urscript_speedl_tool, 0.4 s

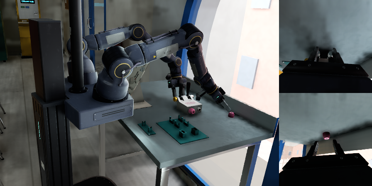R 507 505 1238, 71 71 -5, 7 0 100, 50. L 270 528 1401, 17 92 -35, 90 0 43, 46. Base. Camera 563, 1 34 94, 100 -4 0

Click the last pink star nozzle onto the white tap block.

speedl(in_tool([0.006, 0.005, 0.022, 0.00, 0.00, 0.00]), a=5) # right
rq_move(139) # right
speedl(in_tool([0.000, 0.000, 0.000, 0.00, 0.00, 0.00]), a=5) # left
rq_move(148) # left
set_base([0.000, 0.000, 0.000])
